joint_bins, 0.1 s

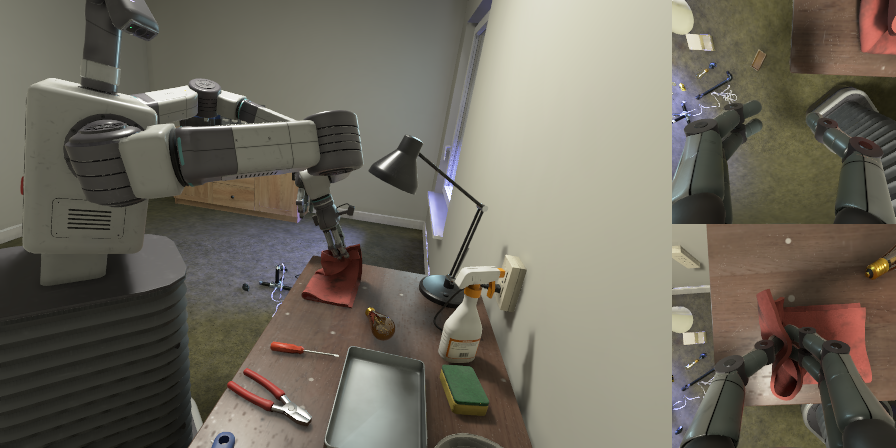R joints 111 21 -115 84 -103 79 22, 623 -115 853, 31 -31 -90, -72 -70 0, 0, tips 0 -8 146, 12 7 148, -12 6 147. L joints 117 30 -116 81 -73 71 -91, 615 108 912, 5 -5 -100, -72 -70 0, 49, tips 0 33 145, 12 -32 146, -12 -32 146. Torso joints 204. Camera 49 -885 1297, 54 77 -35, 83 -54 9

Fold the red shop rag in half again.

125 122 129 119 128 127 125 0 128 128 128 128 128 128 128 128 128 126 129 128 122 128 129 121 98 128 128 128 128 128 128 128 128 128 128
